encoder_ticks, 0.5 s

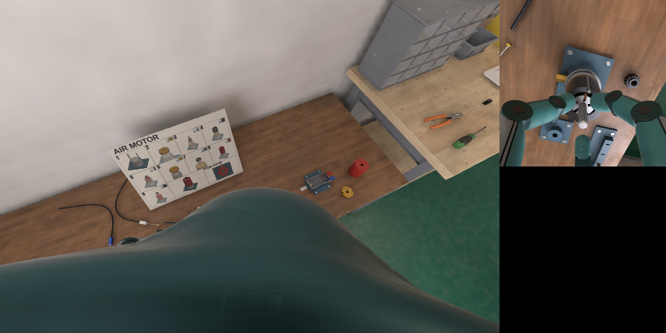R joints -102 6 102 -40 -100 -106, 79 344 109, 0 0 -100, -95 -31 0, 39, tips 0 -18 152, 16 9 152, -40 23 152. Torso joints 754. Base. Camera 91 9 868, 44 6 -90, 14 -99 0
890,2114,3210,1590,914,837,39,0,-18,152,16,9,152,-40,23,152,754,0,0,2048

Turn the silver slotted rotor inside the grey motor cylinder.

887,2158,3168,1568,802,968,39,0,-19,152,16,9,152,-40,24,153,754,0,0,2048
